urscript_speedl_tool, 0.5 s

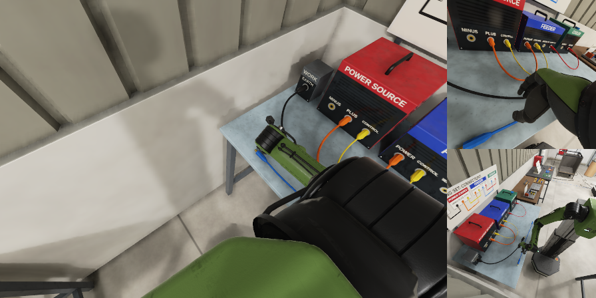R 238 687 390, 0 97 24, 99 3 -12, 39, tips 14 19 124, 24 74 125, 6 74 125, -10 40 66. Base. Head -33 58. Camera 800, 0 85 53, 100 0 0

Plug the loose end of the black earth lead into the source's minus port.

speedl(in_tool([-0.071, 0.083, 0.008, -0.18, -0.44, -0.49]), a=5)
rq_move(152)
set_thumb([0.000, 0.000, 0.000])
set_index([0.000, 0.000, 0.000])
set_middle([0.000, 0.000, 0.000])
set_ring([0.000, 0.000, 0.000])
set_base([0.000, 0.000, 0.000])
set_head([0.00, 0.00])
